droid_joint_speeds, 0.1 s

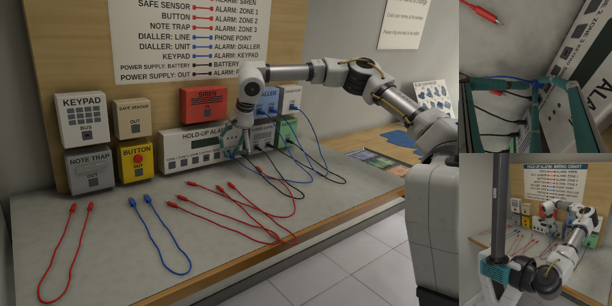R joints 129 16 -110 72 -81 79 -113, 730 -3 50, 31 -8 -95, 92 -22 32, 17, tips 0 -19 167, 12 6 201, -12 6 201. Torso joints 175. Base. Camera -26 717 495, 67 -63 -39, -67 -74 5

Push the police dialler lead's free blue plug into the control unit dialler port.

[-0.03, -0.02, 0.00, -0.10, 0.00, 0.00, -0.08, 0.99, 0.000, 0.000, 0.000, 0.000, 0.000, 0.000, 0.000, 0.000, 0.000, 0.000, 0.000, 0.000, 0.00]
